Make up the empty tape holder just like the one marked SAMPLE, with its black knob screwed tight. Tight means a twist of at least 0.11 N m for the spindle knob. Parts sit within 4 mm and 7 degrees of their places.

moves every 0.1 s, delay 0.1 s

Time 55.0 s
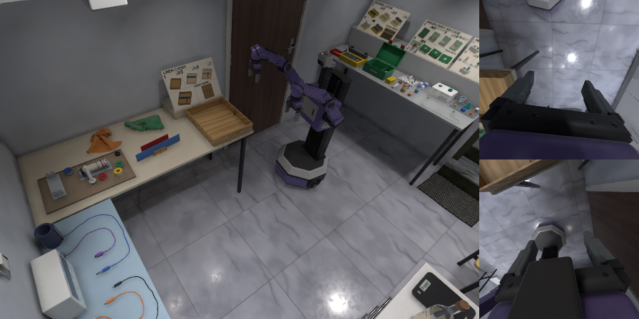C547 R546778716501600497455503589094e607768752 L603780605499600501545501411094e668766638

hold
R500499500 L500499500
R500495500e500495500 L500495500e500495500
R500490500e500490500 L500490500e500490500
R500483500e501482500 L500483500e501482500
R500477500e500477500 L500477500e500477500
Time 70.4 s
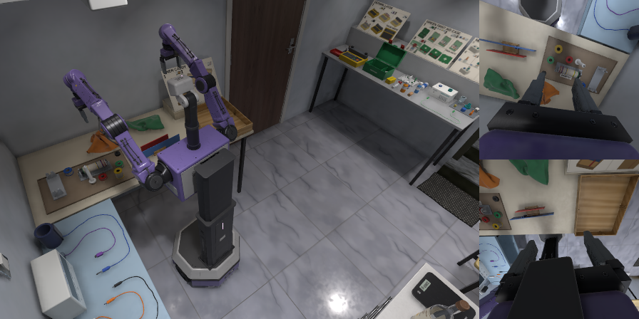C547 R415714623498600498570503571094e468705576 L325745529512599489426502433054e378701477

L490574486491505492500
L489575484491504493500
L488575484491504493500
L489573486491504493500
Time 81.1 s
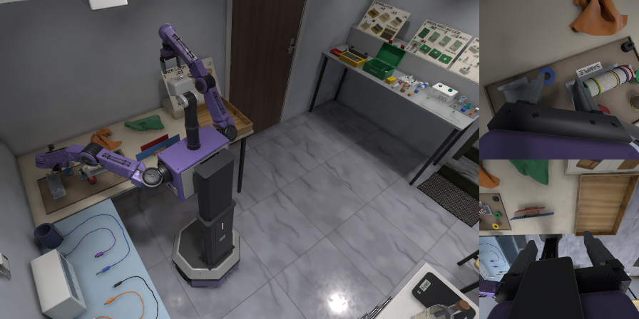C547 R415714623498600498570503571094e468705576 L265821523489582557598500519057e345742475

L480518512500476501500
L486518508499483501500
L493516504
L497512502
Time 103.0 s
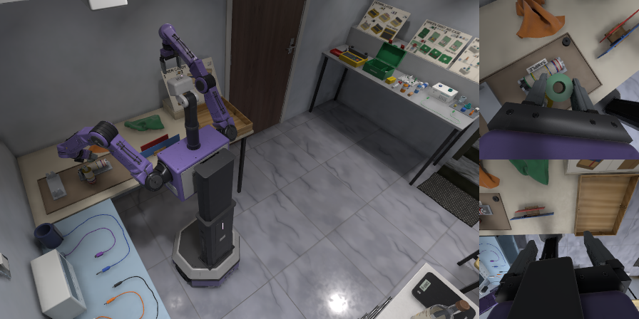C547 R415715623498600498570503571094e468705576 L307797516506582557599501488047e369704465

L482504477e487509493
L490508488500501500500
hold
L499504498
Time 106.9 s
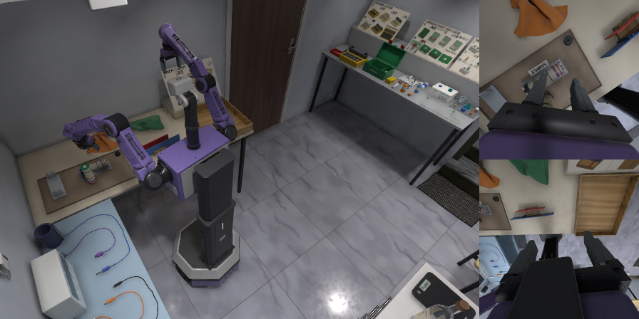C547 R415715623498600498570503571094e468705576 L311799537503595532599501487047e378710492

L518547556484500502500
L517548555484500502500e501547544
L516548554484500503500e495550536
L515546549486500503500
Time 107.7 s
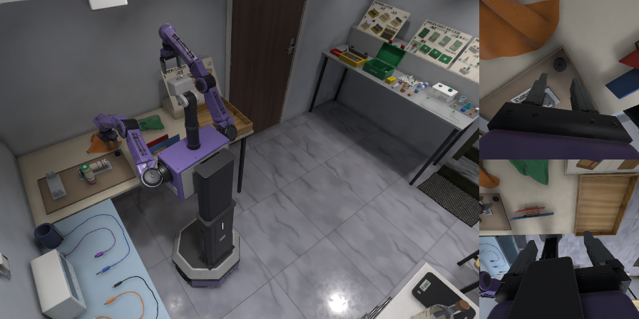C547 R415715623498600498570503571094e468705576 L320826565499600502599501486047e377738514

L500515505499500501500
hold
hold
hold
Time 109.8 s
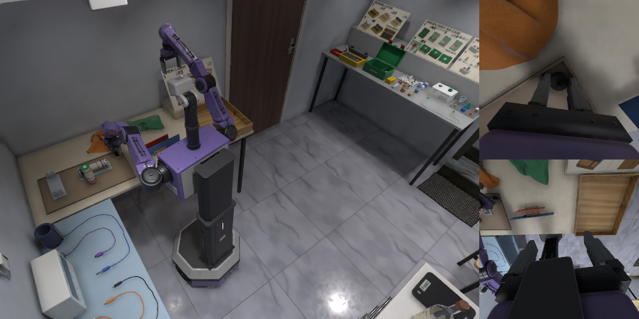C547 R415715623498600498570503571094e468705576 L320841566498600500599502486035e374748515

L500499499
L500494500
L500488500
L500482500
L500478498
L499477492500499499500
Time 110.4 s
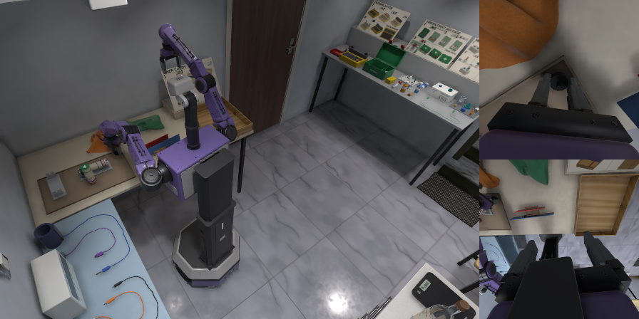C547 R415715623498600498570503571094e468705576 L320838566498600500599502486035e375745515

L496476484500497499500
L492472470500495499500
L488465459500493500500
L485459450499492500500
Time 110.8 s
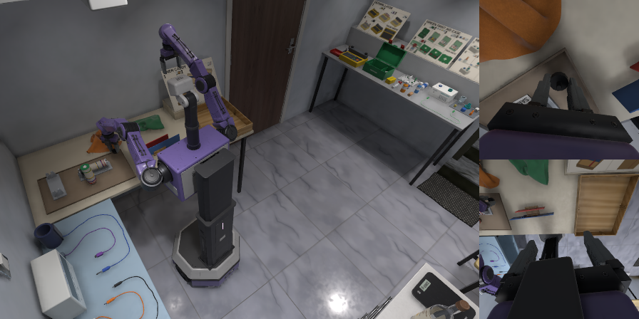C547 R415715623498600498570503571094e468705576 L319830561499600501599501489035e376736512

L484455444499491500500
L484455439499490500500
L484456436499490500500
L483457436500490499500
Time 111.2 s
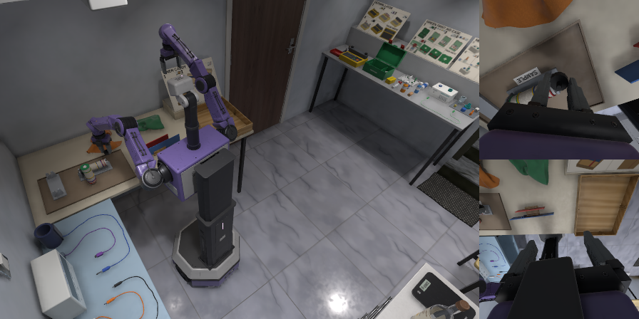C547 R415715623498600498570503571094e468705576 L313817545498600500600502499035e377722505

L482457437500490499500
L482457438500490499500
L483458440499490500500
L485461444499490500500
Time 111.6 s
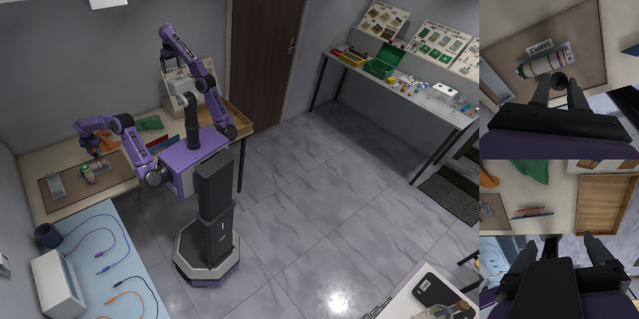C547 R415715623498600498570503571094e468705576 L308804526499600501600501509035e378712495

L487466451499491500500e503483480
L489472460499493500500
L491478469499495500500
L493484479500496500500
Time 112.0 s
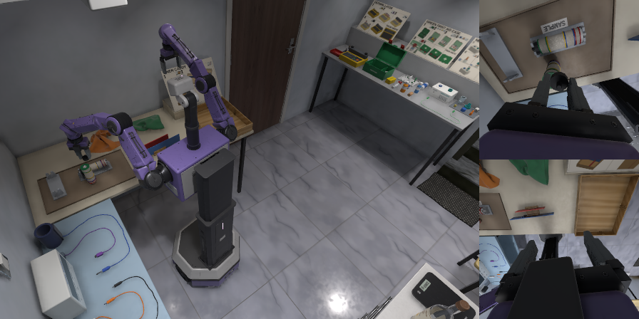C547 R415714623498600498570503571094e468705576 L303793512498600500598502518035e378707489

L495490487
L497494493
hold
hold
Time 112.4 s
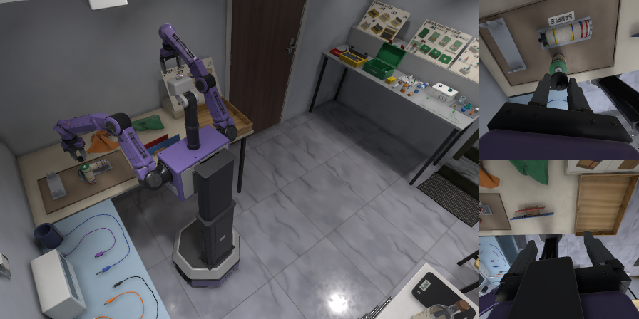C547 R415715623498600498570503571094e468705576 L302790507498600500598502521035e378706488

hold
L500506499
L500513498
L500520498
L500522499
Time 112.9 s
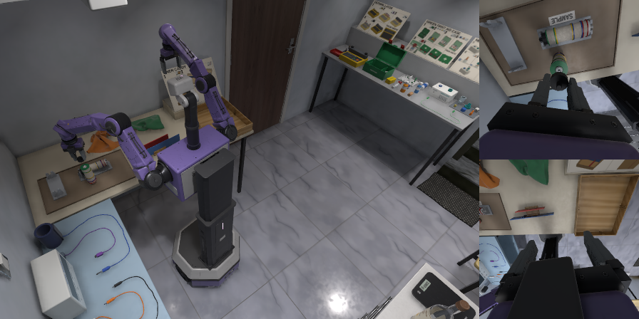C547 R415714623498600498570503571094e468705576 L302792507499600500598501521035e377707488

L500521500
L501519500
L501517500
L501516500
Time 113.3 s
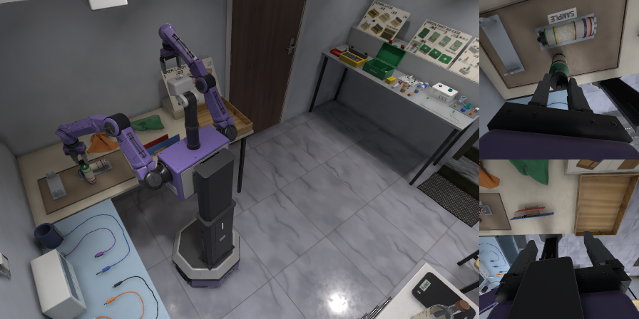C547 R415715623498600498570503571094e468705576 L302799507499600500598501521035e376709489

L500514500
L500513500500501500500
L500509500500509500500
L500505500500520500500
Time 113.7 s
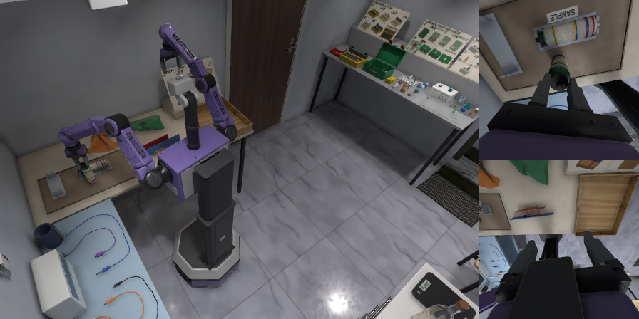C547 R415715623498600498570503571094e468705576 L302803507498600500598501520035e375710490

L500504500500539500500
L499504500500556500500
L499504500500569500500
L499504500500575500500
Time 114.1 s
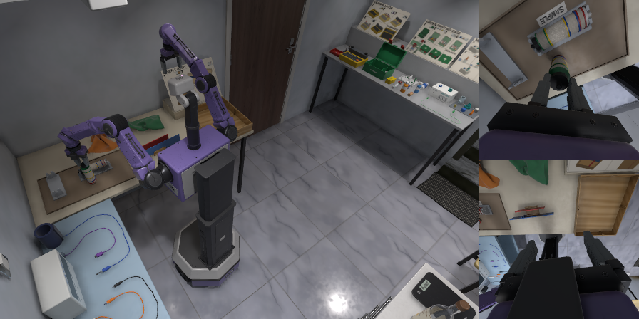C547 R415714623498600498570503571094e468705576 L302803507498600500598502481035e373709485

L500504500500578500500
L499504500500578500500
L499504499500578500500
L499504499500578500500
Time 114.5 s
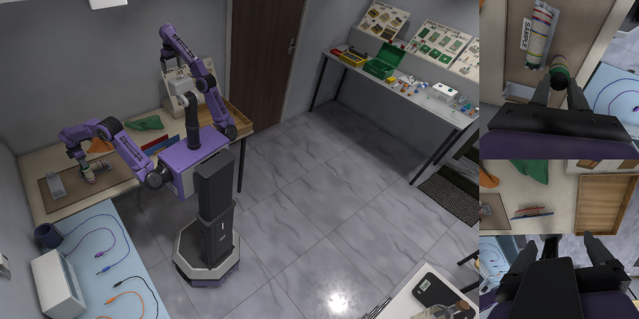C547 R415714623498600498570503571094e468705576 L301803506499600501554502416035e369707477

L499503499500579500500
L499503500500579500500
L499503500500579500500
L499503500500579500500
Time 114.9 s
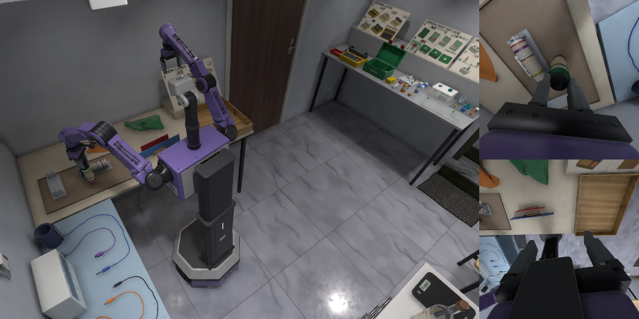C547 R415714623498600498570503571094e468705576 L300803506500600502475502403035e365708468

L499503499500579500500
L498503499499578500500
L498503499499578500500
L498503499499578500500
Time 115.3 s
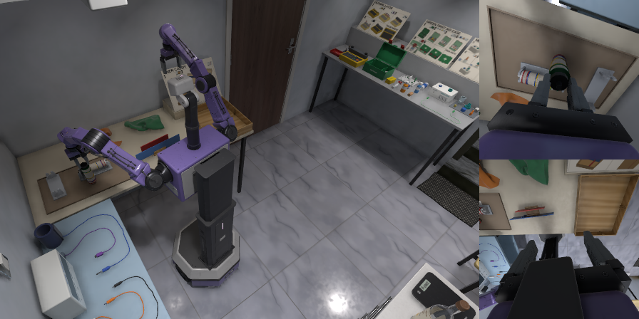C547 R415714623498600498570503571094e468705576 L300803507501600501412501452035e360711459

L498503499500579500500
L498503499500579500500e483522471
L498504499500579500500
L498504499500578500500
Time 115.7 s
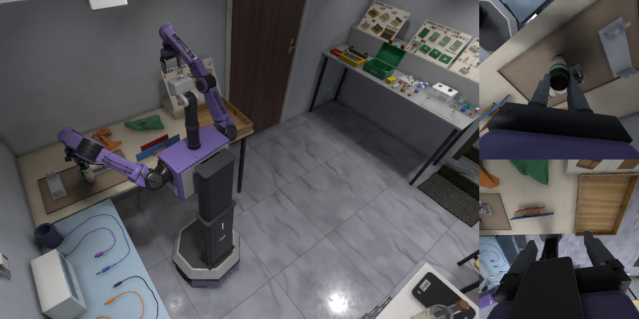C547 R415714623498600498570503571094e468705576 L300803508502600500405502531035e355717451

L498504499500578500500
L498504499500578500500
L498504499500578500500
L498504499500575500500e489524482
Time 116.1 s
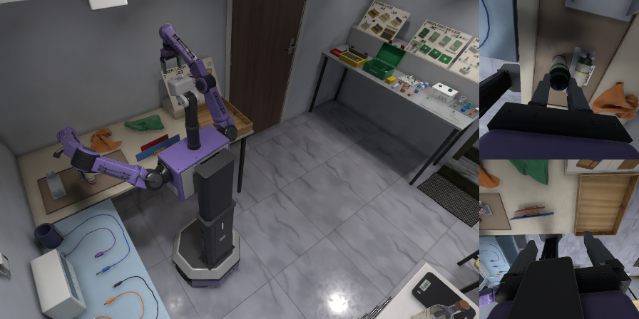C547 R415714623498600498570503571094e468705576 L301803508501600499458502591035e351723445

L499504499500556500500
hold
L499504499500515500500
hold
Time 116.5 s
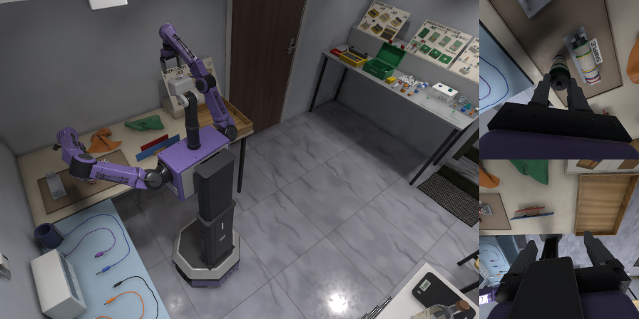C547 R415714623498600498570503571094e468705576 L301803508500600499513501599035e349727442

hold
hold
L499502499500500500514
L499500499500496500511
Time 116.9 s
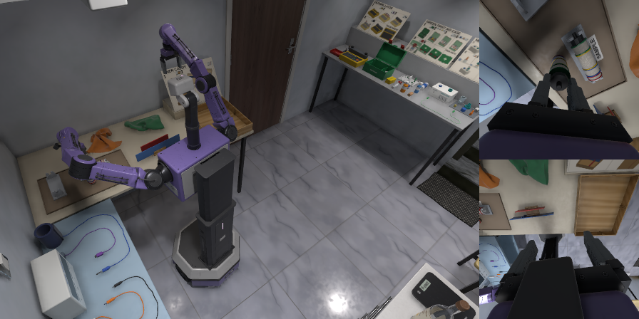C547 R415714623498600498570503571094e468705576 L301803508500600499516501599035e349728441

L499500499500477500500
L500499500500455500500
L502500500500437500500
L502501500499427500500e510480516
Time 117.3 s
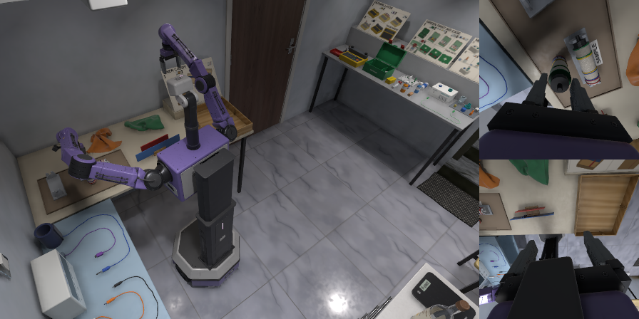C547 R414715623498600498570503571094e468705576 L300804508501600499490501600046e350725443

L500501500499423500500
L499501500500422500500
L499501500500422500500
L500501500500422500500
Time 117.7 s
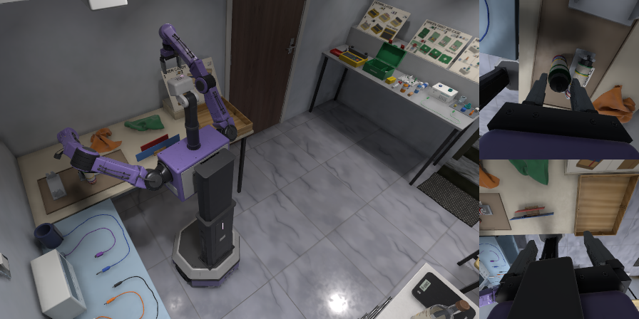C547 R415715623498600498570503571094e468705576 L300804508501600499422502562046e354718449

L501502500500422500500
L501501500500422500500e514483527
L500501500500422500500
L500500499500422500500
